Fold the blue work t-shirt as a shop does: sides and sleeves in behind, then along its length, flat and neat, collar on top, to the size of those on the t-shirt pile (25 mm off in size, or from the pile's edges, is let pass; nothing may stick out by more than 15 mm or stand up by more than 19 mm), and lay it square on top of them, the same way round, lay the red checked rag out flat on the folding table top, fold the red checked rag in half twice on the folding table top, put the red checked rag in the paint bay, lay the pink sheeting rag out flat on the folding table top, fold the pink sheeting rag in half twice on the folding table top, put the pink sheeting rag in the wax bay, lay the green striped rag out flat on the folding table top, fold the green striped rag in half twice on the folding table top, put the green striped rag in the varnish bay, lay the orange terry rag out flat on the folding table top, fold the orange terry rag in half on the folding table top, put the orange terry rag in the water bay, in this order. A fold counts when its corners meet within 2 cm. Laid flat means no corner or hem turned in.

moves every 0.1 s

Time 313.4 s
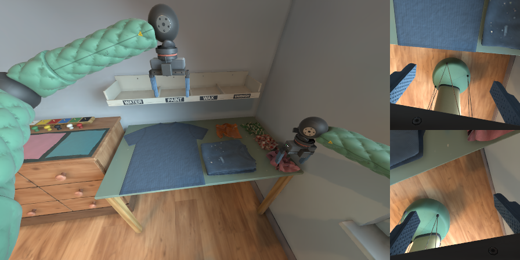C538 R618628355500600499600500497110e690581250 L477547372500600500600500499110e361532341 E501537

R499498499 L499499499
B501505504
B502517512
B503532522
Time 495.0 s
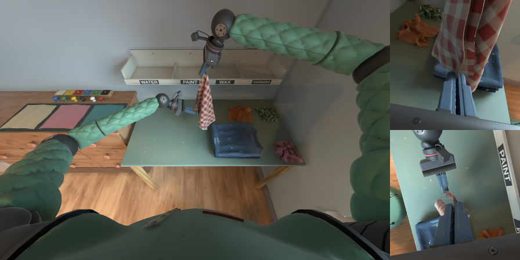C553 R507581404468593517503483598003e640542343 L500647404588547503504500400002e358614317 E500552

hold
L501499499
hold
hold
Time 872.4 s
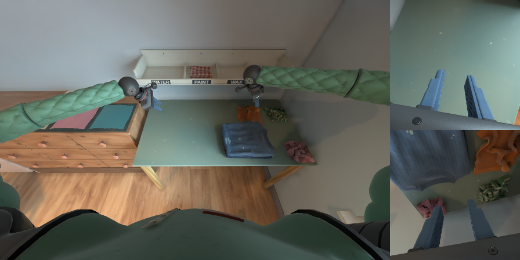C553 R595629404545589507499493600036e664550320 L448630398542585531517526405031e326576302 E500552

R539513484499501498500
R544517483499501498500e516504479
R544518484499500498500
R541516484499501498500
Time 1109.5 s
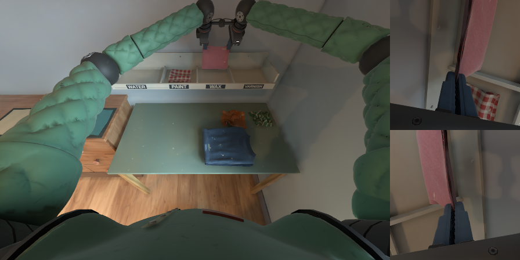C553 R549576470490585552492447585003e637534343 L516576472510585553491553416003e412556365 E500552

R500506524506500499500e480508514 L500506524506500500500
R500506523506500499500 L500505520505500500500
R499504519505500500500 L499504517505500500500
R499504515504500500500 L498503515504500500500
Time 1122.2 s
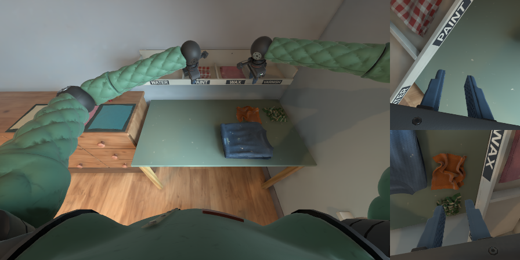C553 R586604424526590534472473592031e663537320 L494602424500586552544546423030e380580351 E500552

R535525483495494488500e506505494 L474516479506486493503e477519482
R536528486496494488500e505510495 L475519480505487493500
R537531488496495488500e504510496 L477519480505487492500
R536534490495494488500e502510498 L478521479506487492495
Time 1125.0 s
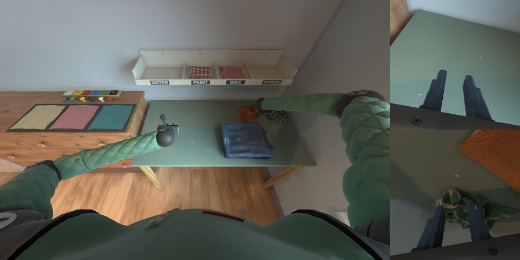C553 R655696439563576513443535574031e645573335 L461653383493556583600504505026e347626293 E500552

R499499500
hold
hold
L500499499
hold
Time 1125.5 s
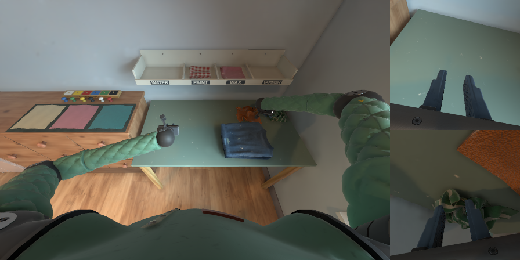C553 R655696440563576513443535574031e645574336 L461653383493556583600504505026e347626293 E500552

hold
R498497500 L498500499
hold
hold
hold
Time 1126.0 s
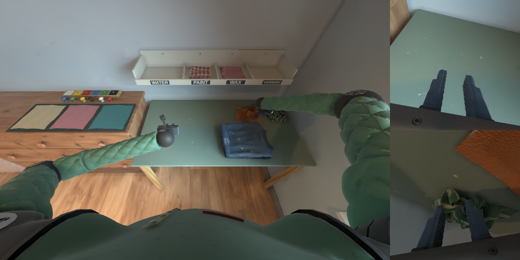C553 R655695440563576513443535574031e644574336 L461653383493556583600504505026e347626293 E500552

R501501499500500500503
R503504501500500500497
R505508502
R506510502500499500494
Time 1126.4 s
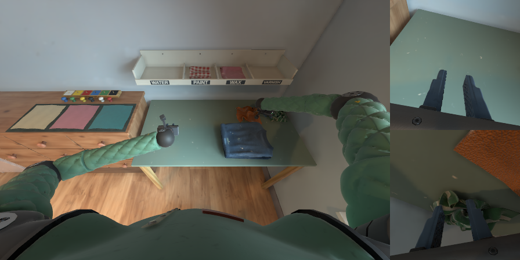C553 R657698441563576513443535574028e643576336 L461653383493556583600504505026e347626293 E500552

R507510501
R507508501
R506507501
R505506501
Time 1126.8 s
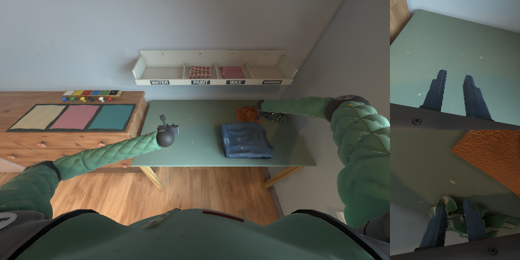C553 R660703442563577513442535574026e641580337 L461653383493556583600504505026e347626293 E500552

R504506500
R504505500501500499503
R504503499
R505500499500500500496
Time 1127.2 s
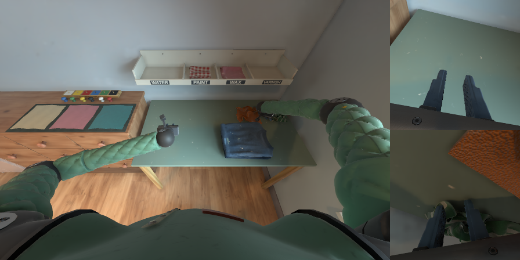C553 R662706442564576514443535574029e639583337 L461653383493556583600504505026e347626293 E500552

R505499498
R504499498500500500497
R504498498
R505498498
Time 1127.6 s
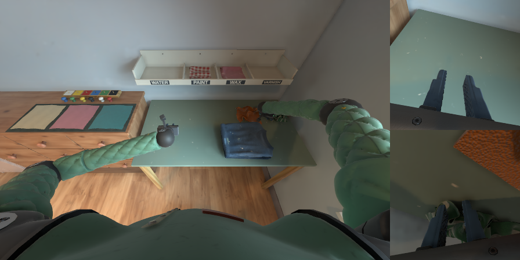C553 R664707442563576513443535574023e639584337 L461653383493556583600504505026e347626293 E500552

R505498497
R504498497
R503497498
R502497498500500500497
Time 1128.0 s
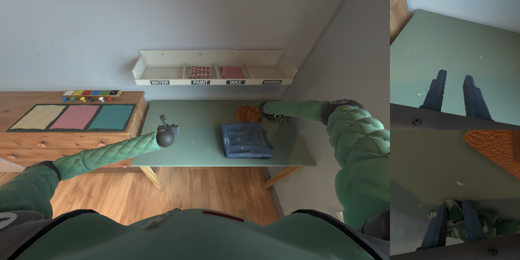C553 R667707442563576513442535574023e640584336 L461653383493556583600504505026e347626293 E500552

R500497498500500500509
hold
R499497499
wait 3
R499497499500500500494
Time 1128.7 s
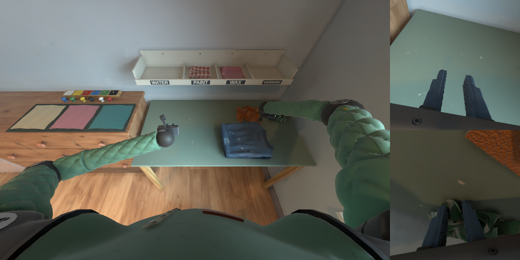C553 R667707441563576513442535574022e640584336 L461653383493556583600504505026e347626293 E500552

R499498499
R500498499
hold
hold
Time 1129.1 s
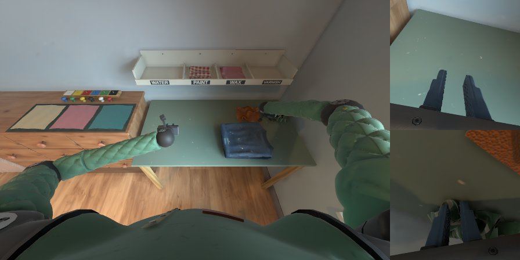C553 R667707442563577513442535574016e640584336 L461653383493556583600504505026e347626293 E500552

hold
R498498499500500499492
R498498500500500499492
R498498501500500500497
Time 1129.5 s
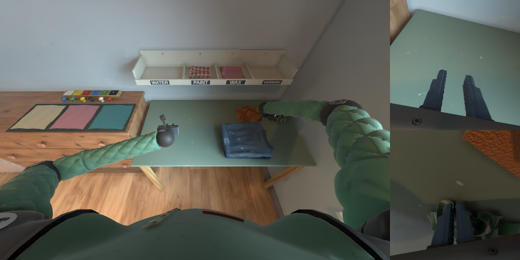C553 R667707442564576513443535574006e639585336 L461653383493556583600504505026e347626293 E500552

hold
R498498500
R498498500
hold
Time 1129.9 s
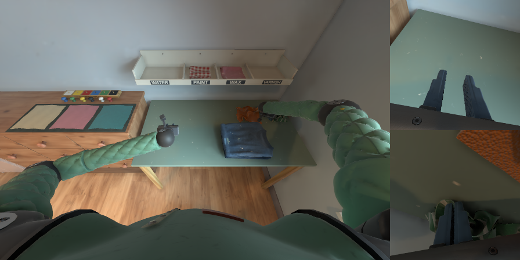C553 R666708443563576513443535574002e639585337 L461653383493556583600504505026e347626293 E500552

R499497499
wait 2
R499495498
R498493496
R498490495
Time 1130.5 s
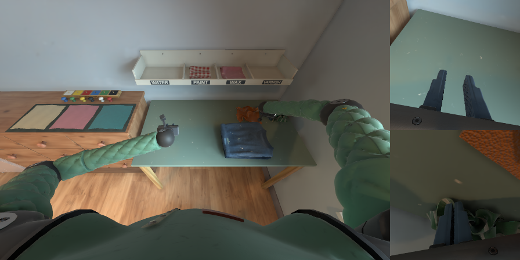C553 R666706442563576513443535574002e640584336 L461653383493556583600504505026e347626293 E500552

R498487494e498495503
R499484493
R500483492
R500482491
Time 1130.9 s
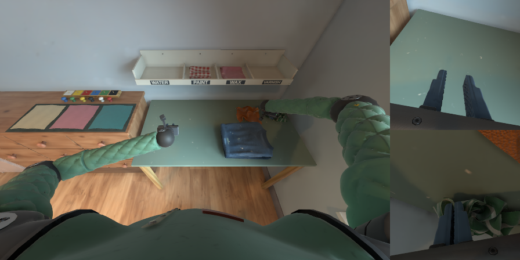C553 R666700439563576513442535574002e644578335 L461653383493556583600504505026e347626293 E500552

R500481490
R501479490
R501478489
R502480490
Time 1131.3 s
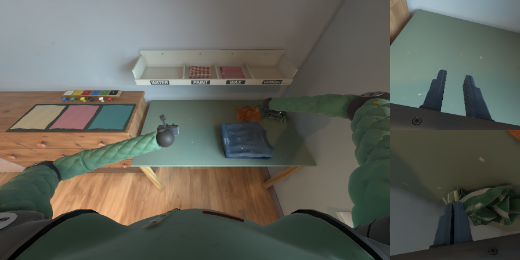C553 R667692435563576513442535574002e651572330 L461653383493556583600504505026e347626293 E500552

R501485493
R500491496
hold
hold
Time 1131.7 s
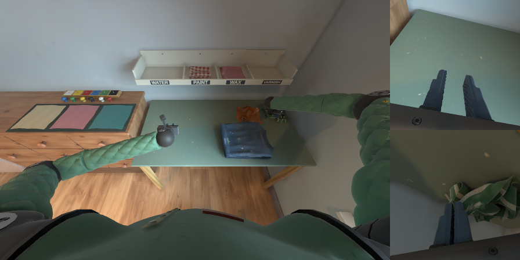C553 R667689434563576513443535574002e654569329 L461653383493556583600504505026e347626293 E500552

hold
hold
R501494496501501500500
R502489494502502501500
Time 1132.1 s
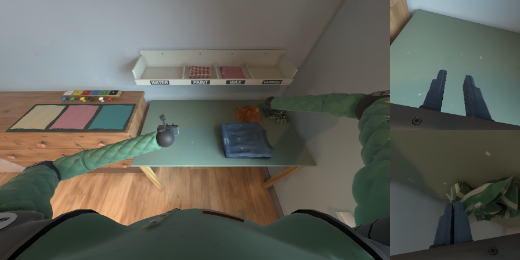C553 R667688433563576513443534575002e654569328 L461653383493556583600504505026e347626293 E500552

R503484491502504502500
R503481488502505503500e506492495
R503478487502505503500e507490495
R503476488502505503500
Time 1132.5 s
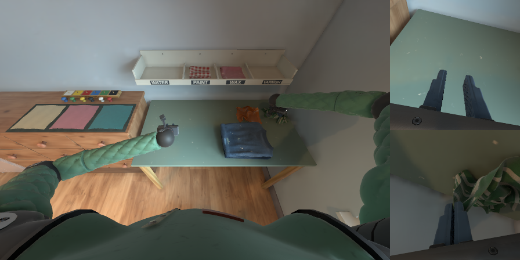C553 R669680429561579512447529580002e660563323 L461653383493556583600504505026e347626293 E500552

R501475490502505503500
R501474492502505502500
R500474493502505502500
R500472494503506501500
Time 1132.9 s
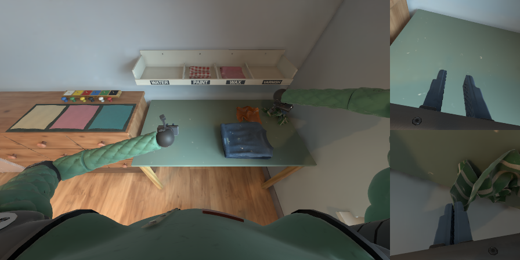C553 R669670426559580510452524584002e666558317 L461653383493556583600504505026e346626293 E500552

R501469494503507500500
R501469494503507500500e501488500
R500466495504507499500e501488500
R501464496504507499500e501490500
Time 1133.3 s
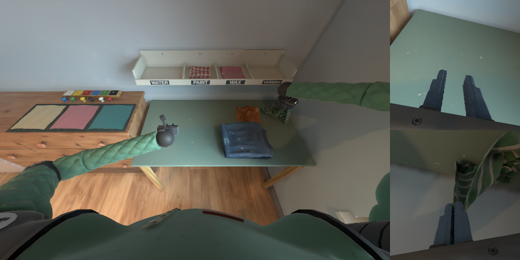C553 R670657425560580508462520590002e669552313 L461653383493556583600504505026e346626293 E500552

R500465496503507500500
R500464496503507499500
R500464495503507499500
R499463495503507499500
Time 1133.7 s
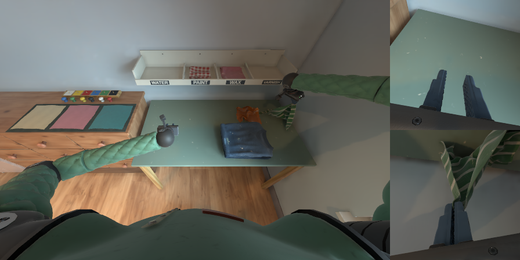C553 R670642423561579506471515595002e672547309 L461653383493556583600504505026e346626293 E500552

R499463496503506499500
R500464496503506498500e498489502
R499465496503505497500
R498464497503505497500
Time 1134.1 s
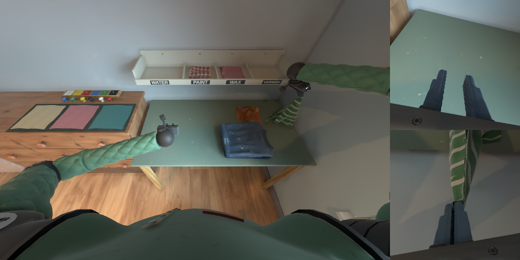C552 R670627422564577504479512597002e674542306 L461653383493556583600504505026e346626293 E500552

R497465497503505497500
R496463497503505497500
R496463496503505497500e496489505
R495465496503505497500
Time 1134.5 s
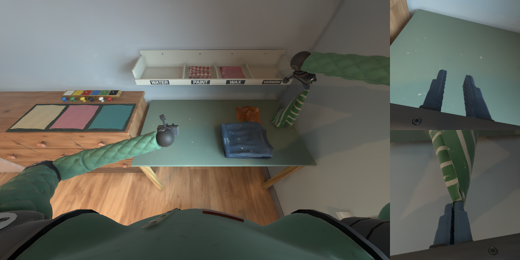C552 R669611421567574503487508599002e675537304 L461653383493556583600504505026e346626293 E500552

R494465497503505497500
R495467498503505497500
R496468497502504497500
R496469497501503498500
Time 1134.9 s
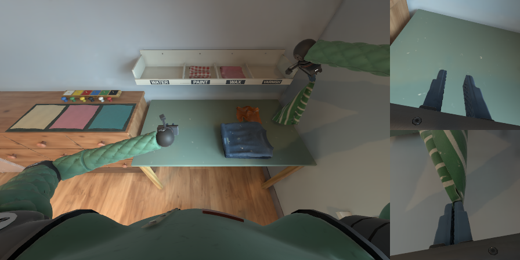C552 R667598421570571502494504600002e675533303 L461653383493556583600504505026e346626293 E500552

R496469497502503498500e495489506
R496468497502502497500
R495468497501502497500
R495469497501503498500
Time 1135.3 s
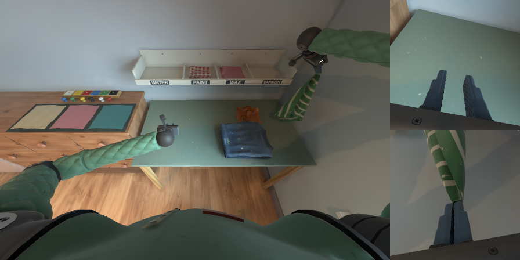C552 R666585420573569501497502600002e675529303 L461653383493556583600504505026e346626293 E500552

R494470497502503498500
R494472497502503498500
R496477497501502498500
R497482497
